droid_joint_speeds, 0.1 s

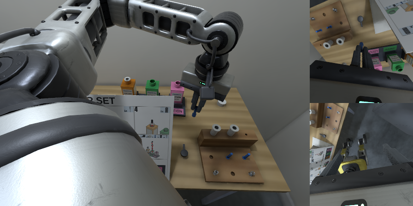R joints 123 51 -81 126 -52 104 -98, 276 -170 404, 0 0 -100, 0 -100 0, 110. L joints 97 56 -96 126 -87 87 90, 352 193 216, 0 0 -100, -35 94 0, 7. Torso joints 484. Base. Head 52 49. Camera 89 61 535, 41 52 -75, 78 -62 0

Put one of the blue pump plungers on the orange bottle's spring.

[0.00, 0.00, 0.00, 0.00, 0.00, 0.00, 0.00, 0.00, 0.02, 0.86, 0.06, 0.14, 0.00, 0.14, -0.71, 1.00, 0.000, 0.000, 0.000, 0.00, 0.00, 0.00]
